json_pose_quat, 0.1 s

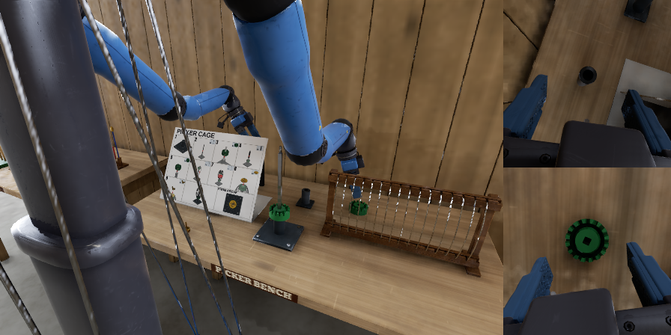R 609 -360 843, 6 -32 -95, -98 -18 0, 84. L 680 59 951, 5 -53 -85, -100 -9 0, 85. Base. Camera -331 -381 1309, 84 38 -40, 40 -92 -3
{"right": {"position": [0.609, -0.360, 0.843], "rotation": [0.105, 0.757, -0.632, 0.125], "gripper": 0.084}, "left": {"position": [0.680, 0.059, 0.951], "rotation": [0.188, 0.710, -0.647, 0.204], "gripper": 0.085}, "base": [0.000, 0.000, 0.000]}

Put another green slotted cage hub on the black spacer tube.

{"right": {"position": [0.609, -0.361, 0.837]}, "left": {"position": [0.680, 0.058, 0.947], "gripper": 0.045}}
